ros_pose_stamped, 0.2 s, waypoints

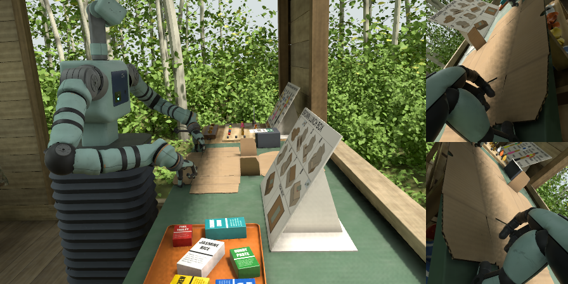R 366 -201 5, 13 20 -97, 54 81 24, 26, tips 17 12 90, 13 66 91, 5 36 62. L 365 193 6, 13 -20 -97, -54 81 -24, 26, tips 15 -12 91, 13 -66 91, 5 -36 62. Base. Camera 556 -1359 434, -8 97 -24, 100 7 -6
right_pose: {position: {x: 0.3661, y: -0.2008, z: 0.0048}, orientation: {x: 0.290, y: 0.950, z: 0.114, w: 0.034}}
right_gripper: {position: 0.0262}
right_thumb: {thumb_x: 0.0173, thumb_y: 0.0125, thumb_z: 0.0904}
right_index: {index_x: 0.0133, index_y: 0.0661, index_z: 0.0915}
right_middle: {middle_x: 0.0054, middle_y: 0.0364, middle_z: 0.0622}
left_pose: {position: {x: 0.3651, y: 0.1930, z: 0.0058}, orientation: {x: -0.287, y: 0.951, z: -0.114, w: 0.033}}
left_gripper: {position: 0.0265}
left_thumb: {thumb_x: 0.0148, thumb_y: -0.0122, thumb_z: 0.0907}
left_index: {index_x: 0.0131, index_y: -0.0661, index_z: 0.0915}
left_middle: {middle_x: 0.0050, middle_y: -0.0364, middle_z: 0.0623}
base: {forward: 0.0000, left: 0.0000, turn_left: 0.000}

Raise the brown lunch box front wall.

right_pose: {position: {x: 0.3736, y: -0.1997, z: 0.0251}, orientation: {x: 0.286, y: 0.950, z: 0.118, w: 0.036}}
right_gripper: {position: 0.0218}
right_thumb: {thumb_x: 0.0216, thumb_y: 0.0175, thumb_z: 0.0894}
right_index: {index_x: 0.0133, index_y: 0.0660, index_z: 0.0914}
right_middle: {middle_x: 0.0055, middle_y: 0.0362, middle_z: 0.0628}
left_pose: {position: {x: 0.3718, y: 0.1912, z: 0.0270}, orientation: {x: -0.280, y: 0.953, z: -0.111, w: 0.033}}
left_gripper: {position: 0.0239}
left_thumb: {thumb_x: 0.0177, thumb_y: -0.0140, thumb_z: 0.0898}
left_index: {index_x: 0.0131, index_y: -0.0660, index_z: 0.0914}
left_middle: {middle_x: 0.0049, middle_y: -0.0362, middle_z: 0.0628}
base: {forward: 0.0000, left: 0.0001, turn_left: 0.000}
